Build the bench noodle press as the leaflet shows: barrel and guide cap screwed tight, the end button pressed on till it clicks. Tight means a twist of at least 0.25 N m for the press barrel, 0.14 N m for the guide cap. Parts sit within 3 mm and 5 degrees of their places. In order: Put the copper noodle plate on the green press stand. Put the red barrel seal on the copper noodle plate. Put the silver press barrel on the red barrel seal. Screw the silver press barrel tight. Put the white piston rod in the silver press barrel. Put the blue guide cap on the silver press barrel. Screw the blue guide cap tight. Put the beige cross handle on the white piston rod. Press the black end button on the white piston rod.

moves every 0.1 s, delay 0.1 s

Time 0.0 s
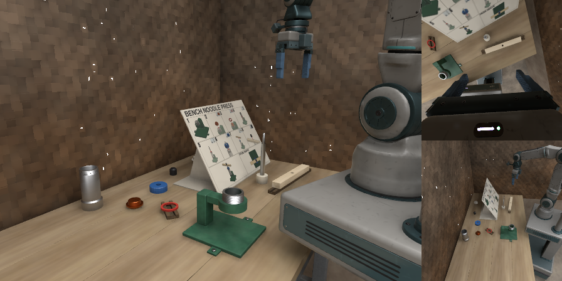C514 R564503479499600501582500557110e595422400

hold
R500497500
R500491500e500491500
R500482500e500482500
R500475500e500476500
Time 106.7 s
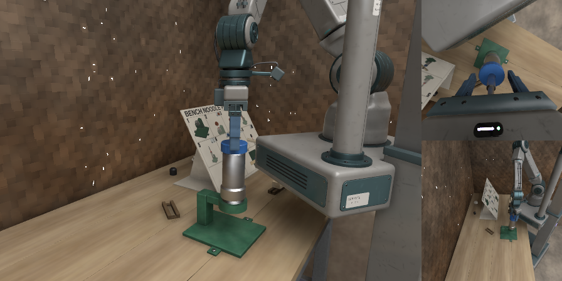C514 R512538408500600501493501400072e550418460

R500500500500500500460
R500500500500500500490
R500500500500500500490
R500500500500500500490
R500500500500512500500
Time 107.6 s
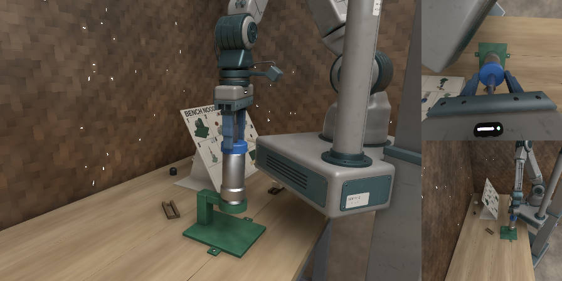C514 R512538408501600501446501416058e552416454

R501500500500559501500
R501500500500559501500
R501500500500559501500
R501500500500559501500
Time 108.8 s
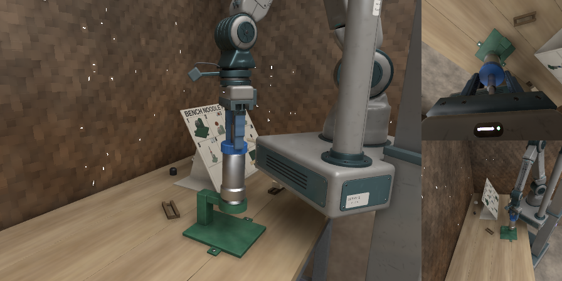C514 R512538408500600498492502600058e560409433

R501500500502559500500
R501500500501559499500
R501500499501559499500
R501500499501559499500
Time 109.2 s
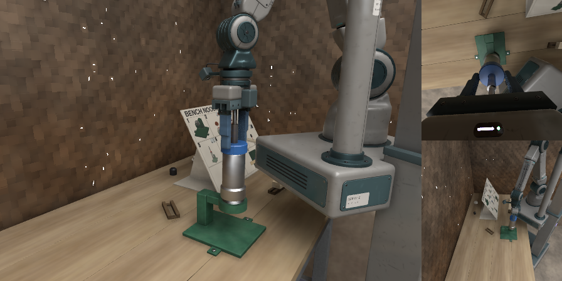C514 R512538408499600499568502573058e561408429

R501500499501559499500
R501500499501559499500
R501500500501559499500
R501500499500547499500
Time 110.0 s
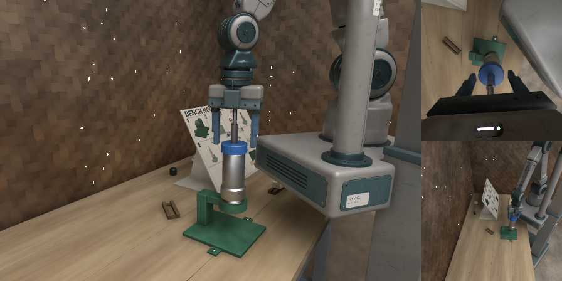C514 R513538408499600501595501468072e562408424

hold
R500500500499488500500
R500500500499467500500
R500500500500451499500
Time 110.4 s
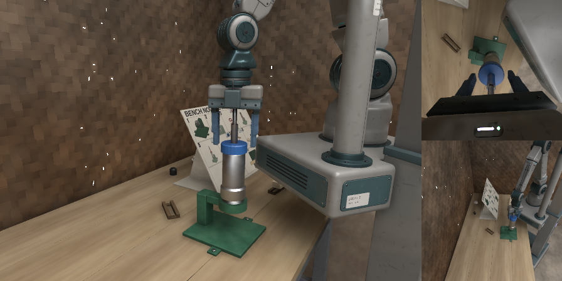C514 R512538408499600500598501478072e562408424

R501500500500444499500
R500500500500443500500
R501500501499443500500
R500500501500444500500
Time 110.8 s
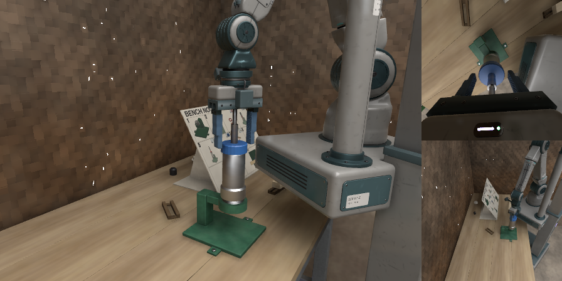C514 R512538408499600500585501553072e561408427

R500500500500444500500
R500499500500443500500
R500499500500443499500
R500500500500444499500
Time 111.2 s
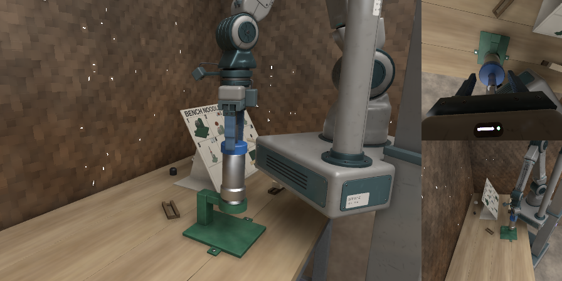C514 R513538408500600500522500597072e561408430

R500500500500444499500
R500500500499444500500
R500500500499443500500
R500500500500443500500
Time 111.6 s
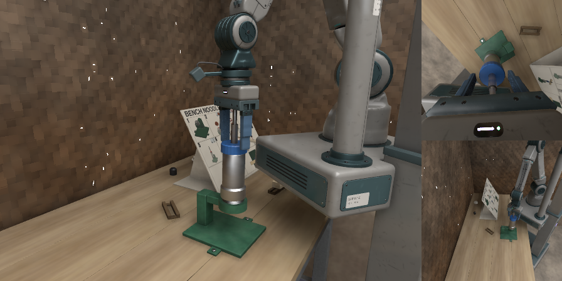C514 R512538408500600499447501585072e559409434

R500500500500443500500
R501500500500444500500
R501500501500444499500
R500500501500444499500
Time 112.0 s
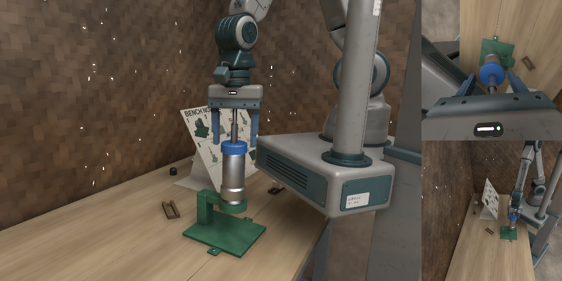C514 R513538408500600500402500521072e558410439

R500500500500444500500
R500499500499444500500
R500499500500443500500e492509525
R499500501500443500500
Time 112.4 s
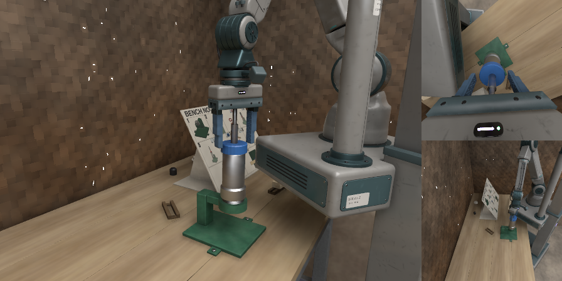C514 R513538408500600500416500446072e555412445

R500500500500444500500
R500500500500456499500
R500500500500477500500
R500500500500493500500
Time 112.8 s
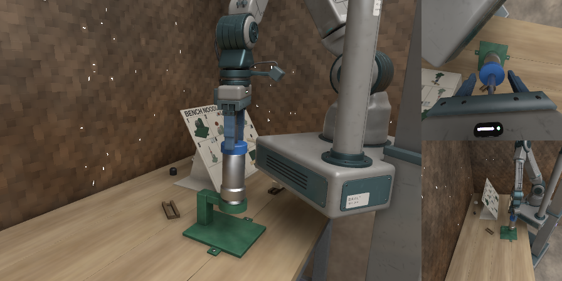C514 R512538408500600501469501405072e552416456

hold
hold
hold
R500501500
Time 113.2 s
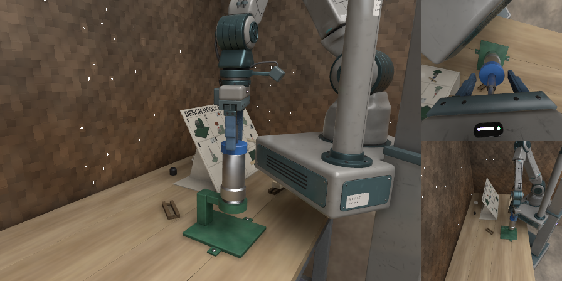C514 R513538408500600501472501404072e551417457

R500501500500500500460
R500501500500500500460
R500500500500500500460
R500500500500500500490
R500500500500500500490
R500500500500500500490
R500500500500504500500
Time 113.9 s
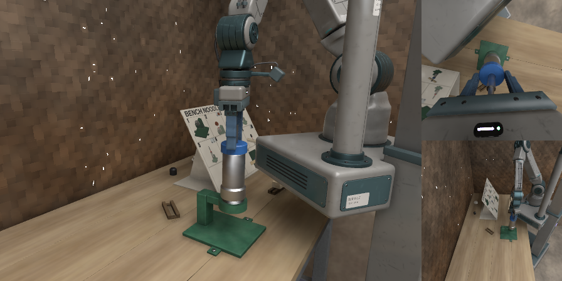C514 R513538408500600501472501404058e551417457

R500500500500523500500
R500500500500543500500
R500500500500555500500
R500500500500557501500
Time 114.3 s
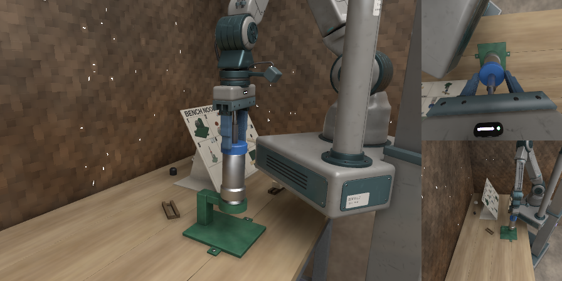C514 R513538408501600500437501422058e552415453

R501500500500557501500
R501500500500557501500
R501500500500557501500
R501500500500557501500
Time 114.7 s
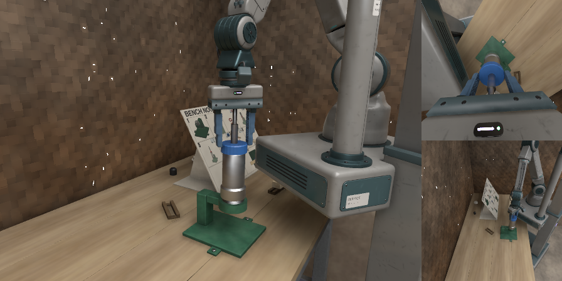C514 R512538408501600500400501491058e556411444

R501500500501557501500
R501500500501557501500
R501500500501557501500
R501500500501557501500
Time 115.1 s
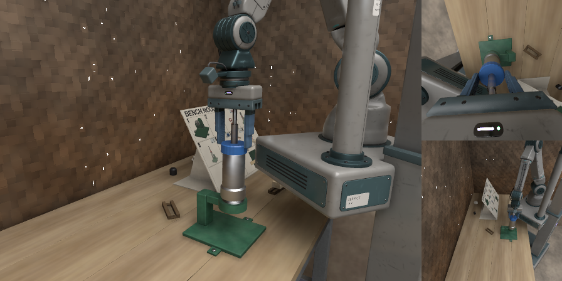C514 R512538408501600499424501565058e558410437

R501500500501557501500
R501500500501557501500
R502500500501557501500
R502500500501557500500
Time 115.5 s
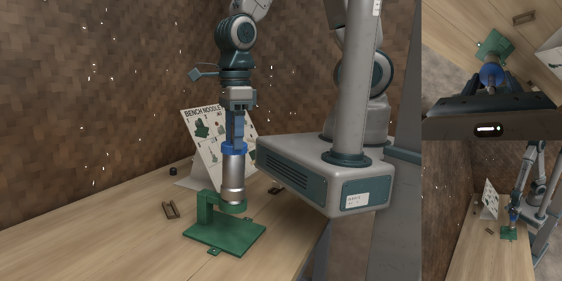C514 R512538408500600499494501600058e559409433

R502500500501557500500
R502500499501557499500
R502500499501557499500
R501500499501557499500
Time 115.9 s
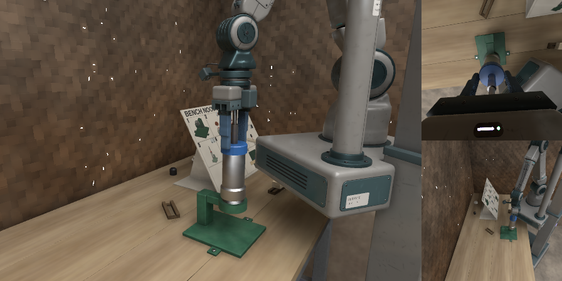C514 R512538409499600499568502574058e561408429

R501500499501557499500
R501500499501557499500
R501500499500557499500
R501500499500553500500
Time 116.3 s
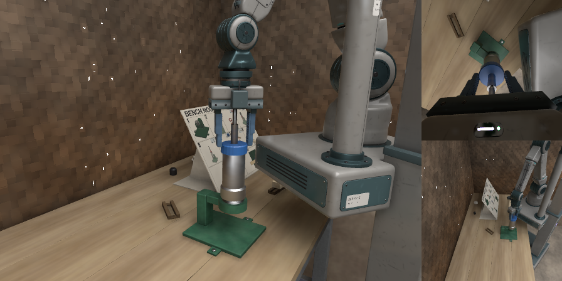C514 R512538409499600500600501503058e562408426

R501500499500535500500
R501500499500515500514
hold
hold
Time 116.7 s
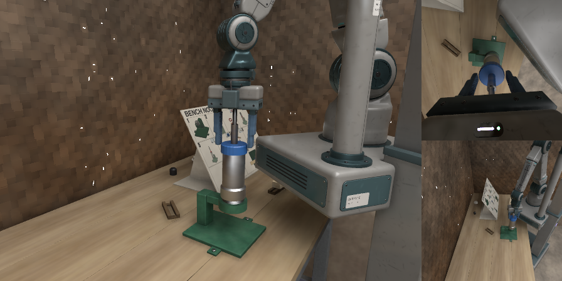C514 R512538408499600500593501462072e562408424

hold
R500500500500495500500
R500500500500476500500
R500500500500456499500
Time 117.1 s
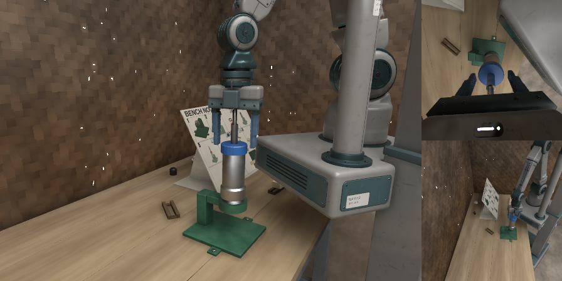C514 R512538408499600500595501467072e562408424

R500500501500444499500
R500500500500441500500
R501500500500440500500
R501500500500441500500
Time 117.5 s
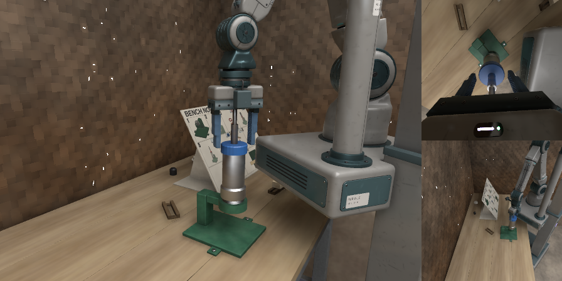C514 R512538408499600500591501542072e561408427

R500500500500441499500
R500500500499441499500
R500500500499441499500
R500500501500441500500
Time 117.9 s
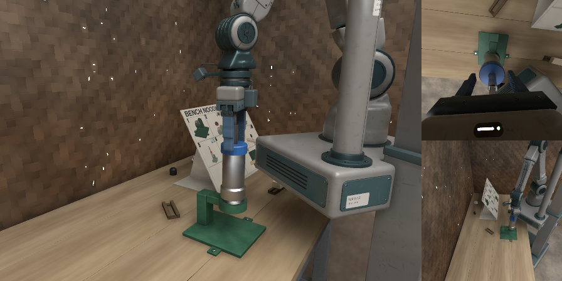C514 R513538408500600499530501595072e560409430

R500500500500440500500
R500500500500440500500
R500500500499441500500
R500500501500441500500
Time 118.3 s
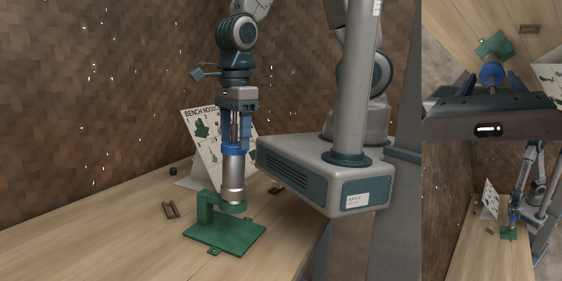C514 R512538408500600500450500586072e559409434

R501500500500441499500
R500500500500441499500
R500500500500441500500
R500500501500441500500
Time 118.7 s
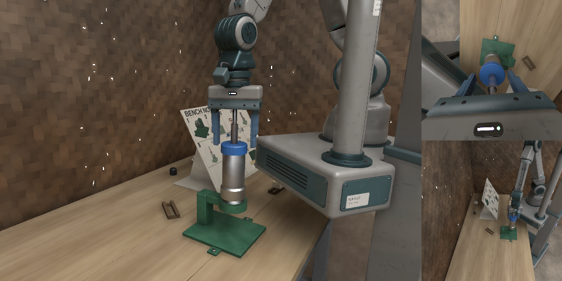C514 R512538408501600500402501522072e557410439

R501500500500441500500
R500499500500441499500
R500500500500441499500
R499500500499445499500
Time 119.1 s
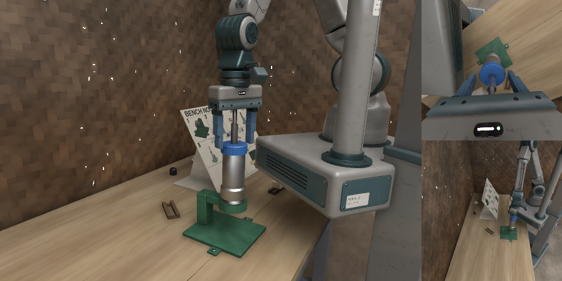C514 R513538408500600501418501442072e555412446

R499500500499464500500
R500499501500485500500
R501500500
hold
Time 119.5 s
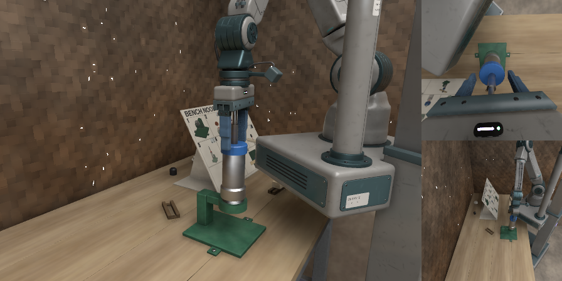C514 R513538408500600501450501414072e553415453

R500500500
hold
hold
R500500500500500500460
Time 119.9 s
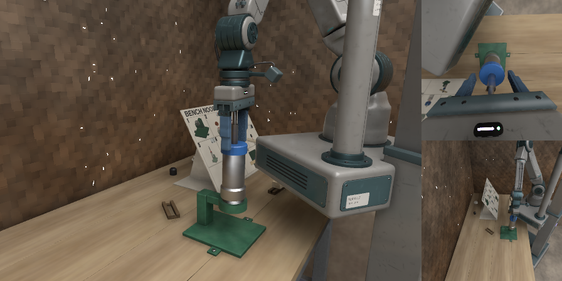C514 R513538408500600501449501414072e552415453

R500500500500500500460
R500500500500500500460
R500500500500500500490
R500500500500500500490
R500500500500500500490
R500500500500511500500
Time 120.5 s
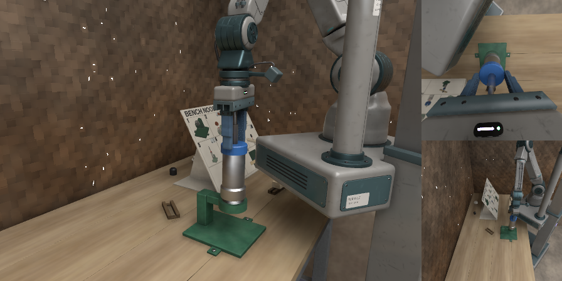C514 R512538408500600501449501414057e552415453

R500500500500531501500
R501500500500548501500
R501500500500554501500
R501500500500554500500
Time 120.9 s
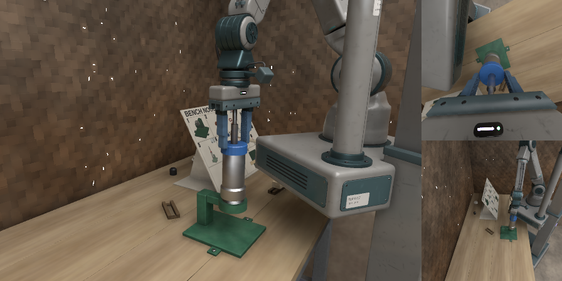C514 R512538408500600501416501446057e554413448

R501500500500554500500
R501500500500554501500
R501500500500554501500
R501500500500554501500
